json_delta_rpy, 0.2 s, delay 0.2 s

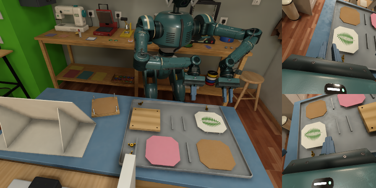R 522 -72 99, 70 -26 -66, -35 -94 0, 0. L 579 103 95, 70 -25 -67, -34 -94 -1, 18. Base. Camera 1108 -537 620, -78 23 -59, 26 96 3

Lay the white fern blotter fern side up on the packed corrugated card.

{"right": {"position": {"x": 7.0, "y": -0.8, "z": -29.5}}, "left": {"position": {"x": 9.3, "y": -3.1, "z": -27.0}, "rotation": {"roll": 0.0, "pitch": 0.0, "yaw": 0.2}, "grip": 0.23}}
